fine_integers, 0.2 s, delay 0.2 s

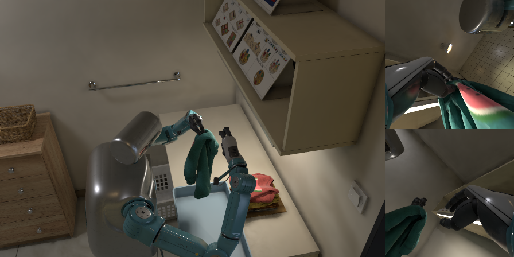R 441 -50 520, 2 93 -37, 1 37 93, 29, tips 15 25 124, 21 69 125, 4 69 125. L 375 54 482, 14 -98 -15, 19 18 -97, 2, tips 14 -41 123, 21 -57 125, 4 -58 124. Base. Camera 136 -1081 1378, 14 79 -60, 98 -20 -3
44148,-4955,51961,233,25968,17514,2878,1472,2506,12440,2100,6870,12540,427,6899,12516,37549,5439,48216,753,22193,-18752,179,1365,-4077,12272,2086,-5681,12472,375,-5831,12422,0,0,0

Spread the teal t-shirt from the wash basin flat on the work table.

44445,-5969,51490,326,25741,17727,4854,1472,1506,12441,2100,7870,12540,427,7899,12516,37768,5922,48574,-786,22897,-19000,0,1707,-5236,11849,2022,-4808,12095,394,-5496,12279,0,-1,0
